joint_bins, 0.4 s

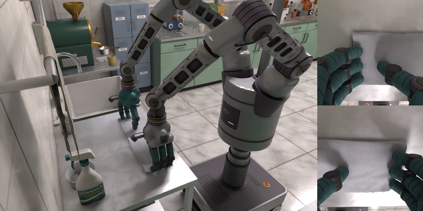R joints -18 55 -36 97 14 33 73, 701 -265 889, 0 -2 -100, 0 -100 2, 92, tips 0 -64 231, 37 60 234, 0 56 234, -37 60 235. L joints 3 53 11 97 -47 41 132, 700 116 890, 0 0 -100, 0 -100 0, 31, tips 0 30 232, 37 -28 235, 0 -28 235, -37 -28 235. Torso joints 177. Camera 1034 856 1695, -36 -78 -52, -91 42 0

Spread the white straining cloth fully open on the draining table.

128 128 128 128 128 128 128 94 128 134 128 128 125 127 128 125 128 128 125 128 128 128 128 128 128 128 128 51 128 128 128 128 128 128 128 128 128 128 128 128 128
